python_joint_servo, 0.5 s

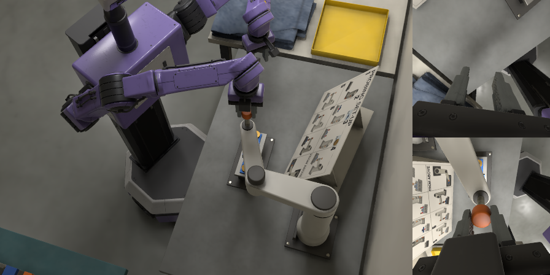R joints 143 -11 52 58 13 -110 140, 480 73 1184, 0 -1 -100, -82 -58 1, 31. L joints 127 86 79 135 -18 -136 -104, 330 300 1073, 0 0 -100, -44 -90 0, 40. Torso joints 735. Base. Camera 950 -423 2361, -38 27 -89, 73 68 -10
right.servo_j([2.497, -0.184, 0.910, 1.014, 0.227, -1.927, 2.436])
right.gripper.move(0.031)
left.servo_j([2.221, 1.501, 1.381, 2.356, -0.316, -2.367, -1.810])
left.gripper.move(0.040)
torso.move(0.735)
base.move(0.000, 0.000, 0.000)

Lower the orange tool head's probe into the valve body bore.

right.servo_j([2.481, -0.204, 0.900, 0.999, 0.220, -1.900, 2.443])
right.gripper.move(0.021)
left.servo_j([2.221, 1.500, 1.381, 2.354, -0.317, -2.367, -1.812])
